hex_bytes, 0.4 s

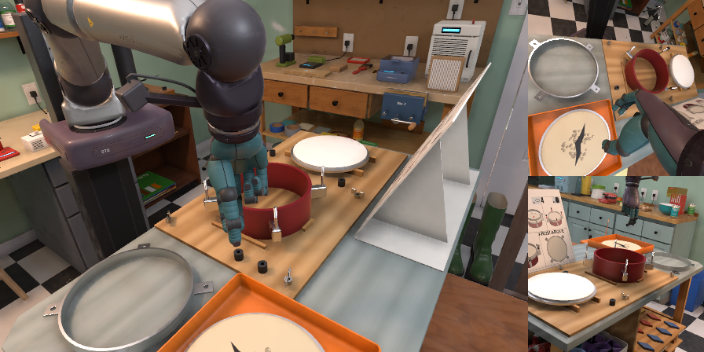R -54 287 362, 7 90 -43, -14 44 89, 60, tips 15 10 125, 24 84 126, 6 85 126, -10 40 66, -21 39 59. Base. Camera 469, -2 50 87, 100 5 0

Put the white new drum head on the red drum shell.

7FA8277CD8047FE801601800800800800800800800800800800800800800800800582A69800
